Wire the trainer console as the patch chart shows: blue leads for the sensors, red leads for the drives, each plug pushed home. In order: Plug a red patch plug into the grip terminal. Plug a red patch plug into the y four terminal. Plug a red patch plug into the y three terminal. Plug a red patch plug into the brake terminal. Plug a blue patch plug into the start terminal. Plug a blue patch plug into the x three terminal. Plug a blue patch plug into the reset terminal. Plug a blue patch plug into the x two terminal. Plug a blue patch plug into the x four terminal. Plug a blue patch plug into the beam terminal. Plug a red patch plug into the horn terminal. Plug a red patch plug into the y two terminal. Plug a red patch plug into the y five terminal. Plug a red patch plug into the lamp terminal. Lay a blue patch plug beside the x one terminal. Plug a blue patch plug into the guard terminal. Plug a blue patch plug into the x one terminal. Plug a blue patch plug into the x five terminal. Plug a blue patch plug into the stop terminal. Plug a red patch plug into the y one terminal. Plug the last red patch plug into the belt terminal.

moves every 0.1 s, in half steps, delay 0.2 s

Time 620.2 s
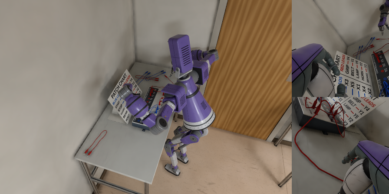C545 R572852685486599493411484458067t516491624i515602625m506544575r490540566e651777661 L469763521500596526500526404011t517471606i518435607m506457574r490460566e515765451

R492470493496512511500e521502482
R494462494498508506500
R495462496499506502500
R494466498500504500500
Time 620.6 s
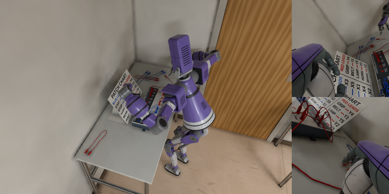C545 R569849683473596491409471470070t515488623i515602625m506544575r490540566e654777658 L469763521500596526500526404011t517471606i518435607m506457574r490460566e515765451

R496480499
R498492499
hold
hold
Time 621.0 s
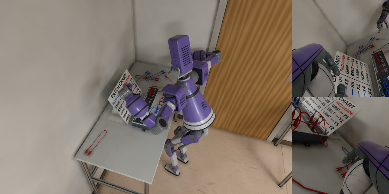C545 R568842683472596492408471473070t515487623i515602625m506544575r490540566e657776655 L469763521500596526500526404011t517471606i518435607m506457574r490460566e515765452

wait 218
B499501500
B491504500
B478509500
B464514499
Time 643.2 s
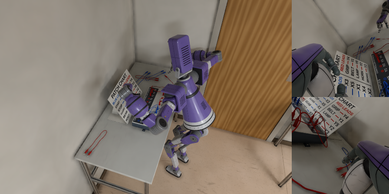C545 R568843682472596492408471473070t515487623i515602625m506544575r490540566e657776655 L469763521500596526500526404011t517471606i518435607m506457574r490460566e515765451

B452519499
B445522499
B443523499
B446522499
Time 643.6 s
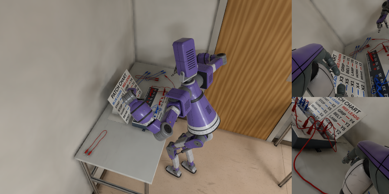C545 R577842668472596492408470473070t515487623i515602625m506544575r490540566e664776644 L477763507500596526500526404011t517471606i518435607m506457574r490460566e522765440

B454519499
B465514499
B480508500
hold
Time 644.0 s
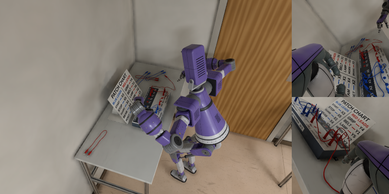C545 R589842648472596492408470473070t515487623i515602625m506544575r490540566e676776623 L489763487500596527500527404011t517471606i518435607m506457574r490460566e534765420

hold
hold
hold
hold
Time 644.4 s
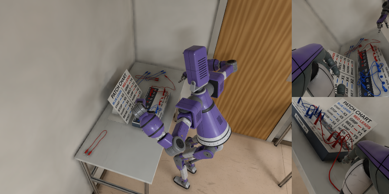C545 R590843646472596492408471473070t515487623i515602625m506544575r490540566e679776618 L490763485500596526500526404011t517471606i518435607m506457574r490460566e537765415

hold
hold
hold
hold
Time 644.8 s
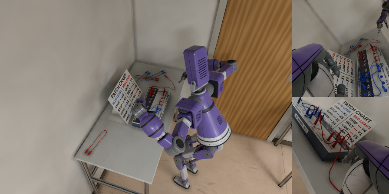C545 R590842646472596492408470473070t515487623i515602625m506544575r490540566e679776618 L490763485500596526500526404011t517471606i518435607m506457574r490460566e536765415

hold
hold
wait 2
R499476504497498497500t500509502i500497501
R492448510491498495500t500515502i500492501
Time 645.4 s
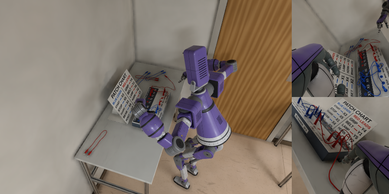C545 R590842646472596492408471473070t515487623i515602625m506544575r490540566e679776618 L490763485500596526500526404011t517471606i518435607m506457574r490460566e536765415

R476422528482496490500t500515500i500489500
R461412548474492483500t500512494i500491497
R444426572469490479500t500511488i500492491
R433448587466494476500t501511484i500490484
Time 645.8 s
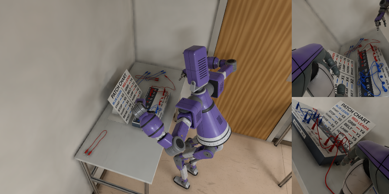C545 R589833648475596486408472474052t515501625i515593626m506544575r490540566e677775620 L491763485500596526500526404011t517471606i518435607m506457574r490460566e536765415

R434474583467516478500t501510488i501490485
R441490573472540482500t501512493i501490491
R458500555480558489500t501510497i501490497
R468504544485568493500t501510499i501490499
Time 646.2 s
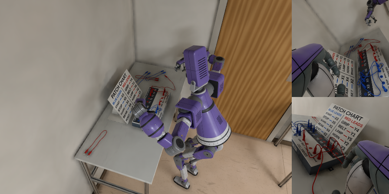C545 R577822663490592463404481478031t516515609i516579611m506544575r490540566e654779635 L490763485500596526500526404011t517471606i518435607m506457574r490460566e537765415

R477508537491572495500t500499499i500499499
R480512533492572497500t500501499i501498498m500500498r500500498
R482514530494574498500t500497500i501497500m499500500r499500500
R485516525497572497500t500502501i500496501r500500501
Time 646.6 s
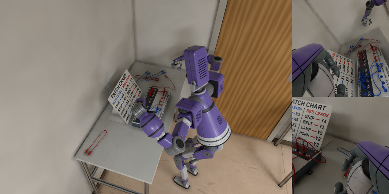C545 R570822672479589459403487523015t517526606i517569607m506544575r490540566e654780636 L491763485500596526500526404011t517471606i518435607m506457574r490460566e536765415

R487516521499570497500t501503500i500497501m500500501r500500501
R486518516498566499500
R485518514498564499500t500501499i500498499
R487518513498560499500t500499500i500499500
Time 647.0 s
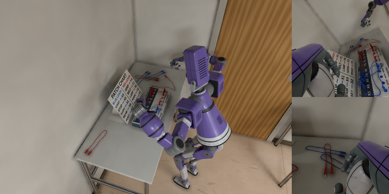C545 R566825678463588471426491567014t517526606i517566608m506544574r490540566e661778632 L490763485500596526500526404011t517471606i518435607m506457574r490460566e536765415

R487520513498562499500
R488522511498564499500t500503500i501496499m500500499r500500499
R488524511498570499500t500500501i500500501m500499500r500501500e466504520
R488528511498572499500t500501500i500499500m500499500r500501500
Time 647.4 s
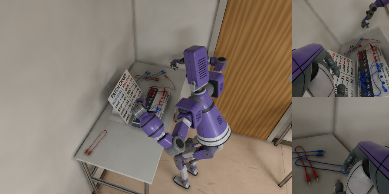C545 R563829681455588487461494592013t518527606i518565608m506544574r490540566e661779632 L490763485500596526500526404011t517471606i518435607m506457574r490460566e536765415

R488528511498572499500t500501500i499502500m500500501r500500501
R489534507498572499500r500499500
R490536505497572501500i500501500
R490540505497572501500
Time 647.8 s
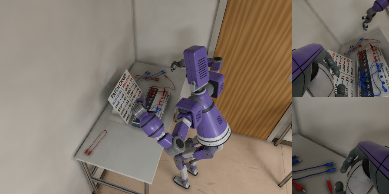C545 R560834684454588508509496599010t518528606i518564608m506543574r490541566e653780636 L490763485500596526500526404011t517471606i518435607m506457574r490460566e536765415

R492544504496572501500e403524518
R491550501496574501500e399524512
R492552499497568501500
R494554498498556499500
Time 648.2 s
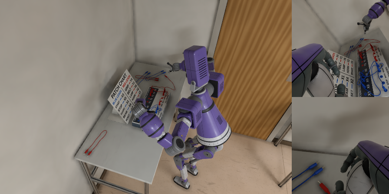C545 R559842686461588528556498583010t518529606i518565608m506543575r490540566e636785641 L490763485500596526500526404011t517471606i518435607m506457574r490460566e536765415

R498548499498542499500
R499540502
R500530500
R500516500500500500500
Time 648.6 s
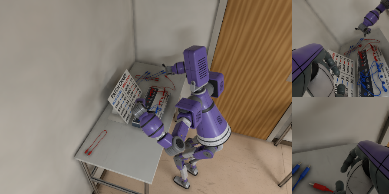C545 R558852687474588540584500554010t518529606i518565608m506543575r490540566e619791641 L490763485500596526500526404011t517471606i518435607m506457574r490460566e536765415

hold
hold
hold
R491500514
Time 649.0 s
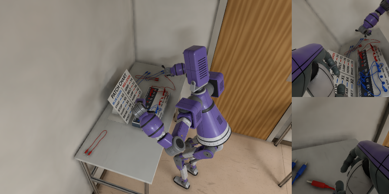C545 R558856687476588541586500552010t518529606i518565608m506543575r490540566e617793640 L490763485500596526500526404011t517471606i518435607m506457574r490460566e536765415

R480504529498498499500
R471514541498494499500
R471526541500494500500
R482540530500494500500
R491548514e477516492
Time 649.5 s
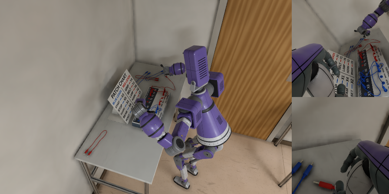C545 R554857692475589539585500553010t518529606i518565608m506543575r490540566e613794640 L490763485500596526500526404011t517471606i518435607m506457574r490460566e537765415

R499544504
R498528499
R500518500
R499512502
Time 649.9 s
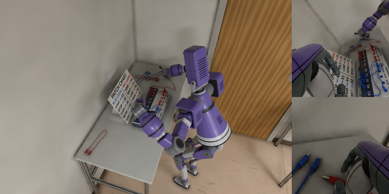C545 R552865696474589538583500555010t518529606i518565608m506543575r490540566e608797638 L490763485500596526500526404011t517471606i518435607m506457574r490460566e536765415

hold
hold
R500500500
hold
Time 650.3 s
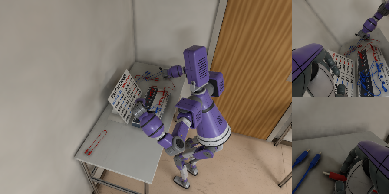C545 R552868696474589538583500555010t518529606i518565608m506543575r490540566e607799637 L490763485500596526500526404011t517471606i518435607m506457574r490460566e536765415

hold
R500502500
R500504500t500502500i500497500
Rt500505500i500495500
hold
Ri501495500
Ri501495500
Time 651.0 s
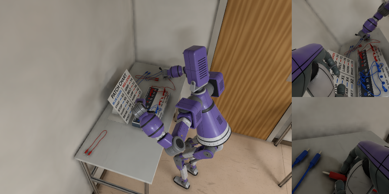C545 R552869696474589539583500555007t518531606i518562608m506543575r490540566e607799637 L490763485500596526500526404011t517471606i518435607m506457574r490460566e536765415

Rt500501500i501495500
Ri499500500
Rt500501499i500498499m500500499
Rt501504497i501496497m500500497r500500497
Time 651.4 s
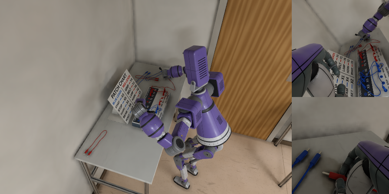C545 R552869696474589539583500555001t518534606i519557608m506543575r490540566e607799637 L490763485500596526500526404011t517471606i518435607m506457574r490460566e536765415

Rt501506497i502493496
Rm500500497r500500497
Rt500507497i501492496m500500497r500500497
Rm500500497
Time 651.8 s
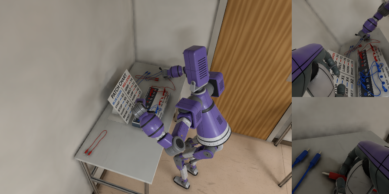C545 R552869696474589539583500555000t518535605i519556607m506543572r490540564e607799637 L490763485500596526500526404011t517471606i518435607m506457574r490460566e536765415

Rt500505498i500495498m500500497r500500497
Rt500503499i500496499m500500497r500501497
Rm500500497
Rm500500497r500501498
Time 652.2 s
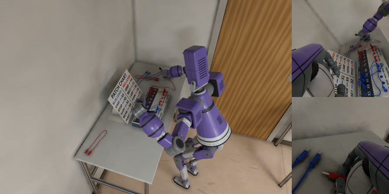C545 R552869696474589539583500555000t518535606i519556608m506544569r490540560e607799637 L490763485500596526500526404011t517471606i518435607m506457574r490460566e536765415

Rm500501498r500501499
hold
R500500500
R500494500
R500486500t500504498i501496497m500500499r500501499
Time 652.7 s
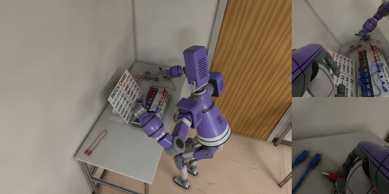C545 R552869696474589539583500555001t518534606i519556608m506544565r490542557e607799637 L490763485500596526500526404011t517471606i518435607m506457574r490460566e536765415

R500468500t500505498i501495497
R500452500500498500500
R498430499497492497500
R500416500494482494500
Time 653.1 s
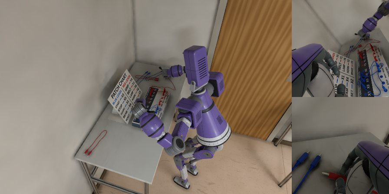C545 R552866696474589539583500555001t518534606i519556608m506544564r490543557e608798638 L490763485500596526500526404011t517471606i518435607m506457574r490460566e536765415

R496394499487466489500e541440516
R494382494482452483500t500506498i501494497e544432515
R489380488480442478500t500505498i501495497e537436510
R485390482481438475500i501495498e528446505
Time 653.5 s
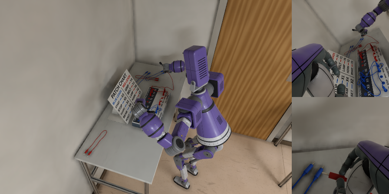C545 R551849696473591531575500566001t517534606i519556608m507544564r490543557e614790641 L490763485500596526500526404011t517471606i518435607m506457574r490460566e536765415

R479398474482434471500e516452501
R475414466487434468500e504458499
R470428456489434469500i501495497e492464499
R464438445494434468500t501504498e484468499
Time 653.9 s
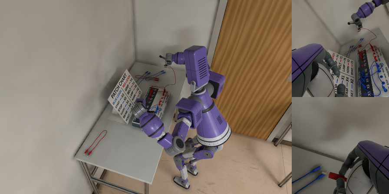C545 R549826691481598509541500591000t517535606i519556609m507544564r490543557e620778642 L490763485500596526500526404011t517471606i518435607m506457574r490460566e536765415

R460454436498436468500m500500501r500500501e480474497
R457466433503436467500e476478496
R457480428505434466500e474480495
R459490429509434467500
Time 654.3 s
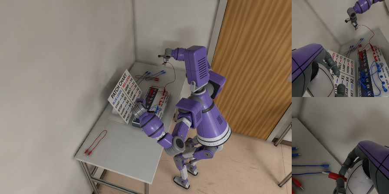C545 R543813680502600501496499600001t518535606i519556608m507544564r490543557e618771642 L490763485500596526500526404011t517471606i518435607m506457574r490460566e536765415

R459496427512434470500
R461500428515436474500
R462504426519436475500
R462504424521434475500e479490495
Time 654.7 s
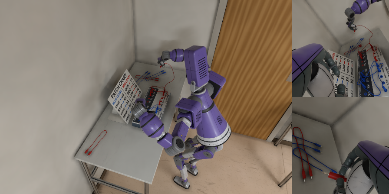C545 R535810666522597513451499587001t518535606i519556608m506544565r490543557e612768641 L490763485500596526500526404011t517471606i518435607m506457574r490460566e536765415

R463504422524434479500e479490495
R464504420527434482500e482492496
R466506421528436486500e484494497 Le500500500
R467502423530434491500e491494497
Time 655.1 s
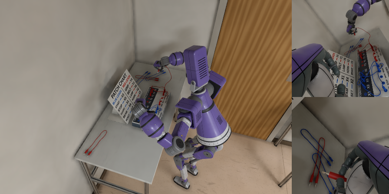C545 R527810652526588539417500556001t518535606i519556608m506544565r490543557e608766640 L490763485500596526500526404011t517471606i518435607m506457574r490460566e536765415

R466504421532434494500e489496496
R466510421531436496500t500505498e488506498
R459504414532436500500t500504498m500500499r500500499e482504496
R459512410530436504500t500505498e479508495
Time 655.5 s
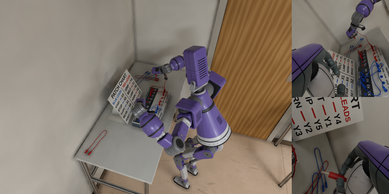C545 R520811637508575566401500513001t518535606i519556608m506544565r490543557e605766639 L490764485500596526500526404011t517471606i518435607m506457574r490460566e536765415

R455516402531434508500t500504498e478514497
R455526402528436512500t500505498i501494497e471524492
R459550410525442513500t500506497i501494496
R466572427521450513500t500507497i501493496m500501499
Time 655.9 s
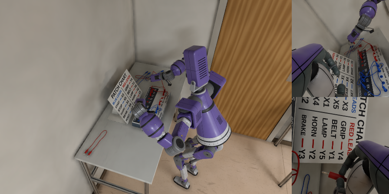C545 R510812619473558577406500467001t518535606i519556608m507544564r490543557e600767638 L490763485500596526500526404011t517471606i518435607m506457574r490460566e537765415

R479586455514466509500t501508496i502492495
R493584478506482506500t501509496i502491495r500501499
R499562496501494503500e499542497
R499542502t500506497i501493496e499524497
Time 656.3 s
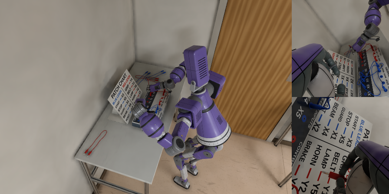C545 R501824603443543570422501437001t518535606i519556608m507545563r490543557e595778637 L490763485500596526500526404011t517471606i518435607m506457574r490460566e537765415

R497520501t500505498i500494497e498508499
Rt500504498i500496497
Rm500499501r500499501
hold
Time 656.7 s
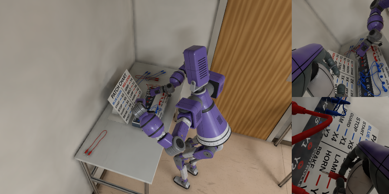C545 R501833602441542569424500435001t518535606i519555608m506545563r490544556e595784636 L490763485500596526500526404011t517471606i518435607m506457574r490460566e537765415

hold
hold
hold
R502508501
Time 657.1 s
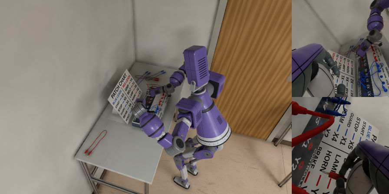C545 R501834602441542569424500435000t518535606i519556608m507544564r490543556e595784636 L490763485500596526500526404011t517471606i518435607m506457574r490460566e537765415

R504518501
R503532503
R501538503
R502536501
